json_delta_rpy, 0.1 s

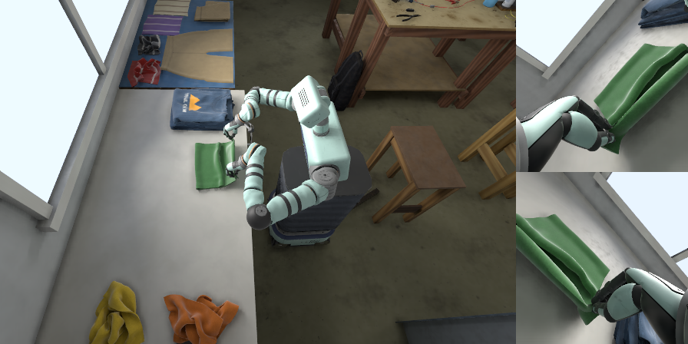R 487 -151 885, 0 0 -100, 100 0 0, 0, tips 11 34 103, 18 42 105, 5 45 104. L 479 74 886, 0 0 -100, -100 -4 0, 0, tips 13 -30 105, 18 -42 105, 4 -41 105. Base. Camera 474 715 1932, -9 -53 -85, -100 7 6

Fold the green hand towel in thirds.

{"left": {"position": {"x": 0.5, "y": 0.3, "z": -0.2}}}
